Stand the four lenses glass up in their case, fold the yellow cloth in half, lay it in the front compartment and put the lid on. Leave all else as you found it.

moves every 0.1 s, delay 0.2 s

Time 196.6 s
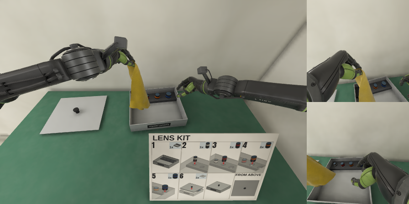C547 R534604364434574508512500599025t515519624i515574625m506544574r490540566l479539559e617549286 L481560360548574547522542412000t514461626i518447626m507455563r490457556l478458551e391549290

hold
hold
hold
hold
hold
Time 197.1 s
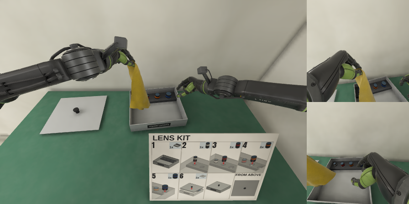C547 R534604364434574508512500599025t515519624i515574625m506544574r490540566l479539559e617549286 L481560360548574547522542412000t514461626i518447626m507455563r490457556l478458551e391549290

hold
L500499499499498500500
L500498499497495499500
L501498500495492498500
L502498501494489498500
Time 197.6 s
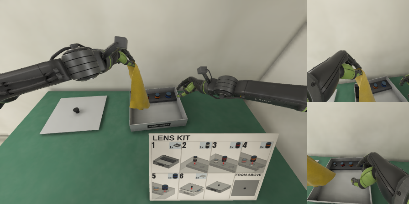C547 R534604364434574508512500599025t515519624i515574625m506544574r490540566l479539559e617549286 L481560361547575547524540412000t514461626i518447626m507455563r490457556l478458551e392548291

L503498501493487497500
L503497501492486497500
L503497502491486497500
L503497502492486496500
L503498502492486496500e522490512
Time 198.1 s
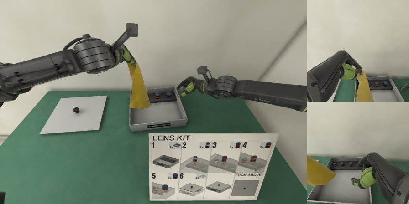C547 R534604364434574508512500599025t515519624i515574625m506544574r490540566l479539559e617549286 L482560362541578547545527415000t514461626i518447626m507455563r490457556l478458551e402545298

L502498501491486497500
L502497501491485497500
L502497502492485497500
L502498502492486497500
L502498502491486496500
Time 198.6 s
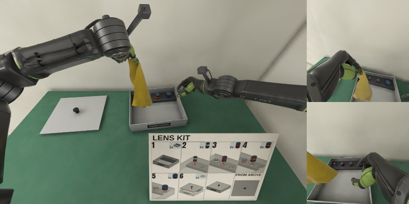C547 R534604364434574508512500599025t515519624i515574625m506544574r490540566l479539559e617549286 L483559363534583544568510428000t514461626i518447626m507455563r490457556l478458551e414540304

L502498501491486496500e522488506
L502498501492486497500e520481503
L502497502492486497500e520482502
L502497502491486496500e521484502
L502498501491486496500e520484501
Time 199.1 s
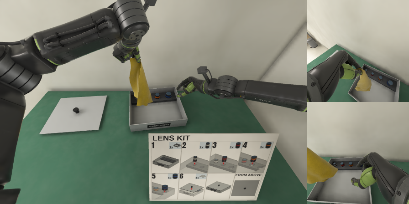C547 R534604364434574508512500599025t515519624i515574625m506544574r490540566l479539559e617549286 L484559365529587539584496446000t514461626i518447626m507455563r490457556l478458551e422535306

L502498502492486497500e520485500
L501498502492486497500e522486500
L501498502492486496500e522489500
L501497502492486496500e523489499
L501497502491486497500e525489498
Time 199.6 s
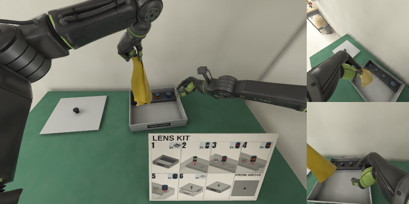C547 R533604364434574508512500599025t515519624i515574625m506544574r490540566l479539559e617549286 L486558366525592531595482475000t514461626i518447626m507455563r490457556l478458551e435526306

L501497502491486497500e527492499
L501498502492486496500e527494499
L501499502492486496500
L501498502492486497500
L501499501493487497500e535501497
